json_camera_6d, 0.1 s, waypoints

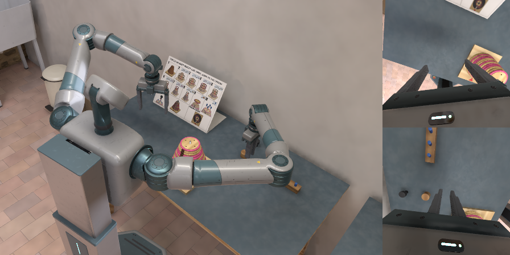R 280 127 1773, -5 75 66, -67 47 -58, 25. L -188 -92 1831, -4 74 67, 98 17 -13, 120. Base. Camera 1410, 4 -74 -67
{"right": {"position": [0.280, 0.127, 1.773], "rotation": [0.742, 0.473, -0.474, -0.668, 0.468, -0.579], "gripper": 0.025}, "left": {"position": [-0.188, -0.092, 1.831], "rotation": [0.211, -0.645, 0.734, 0.977, 0.170, -0.131], "gripper": 0.120}, "base": [0.000, 0.000, 0.000]}

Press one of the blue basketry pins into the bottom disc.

{"right": {"position": [0.362, 0.154, 1.791], "rotation": [0.739, 0.472, -0.480, -0.672, 0.474, -0.569], "gripper": 0.025}, "left": {"position": [-0.189, -0.092, 1.832], "rotation": [0.213, -0.644, 0.735, 0.976, 0.170, -0.134], "gripper": 0.120}, "base": [-0.001, 0.000, 0.000]}
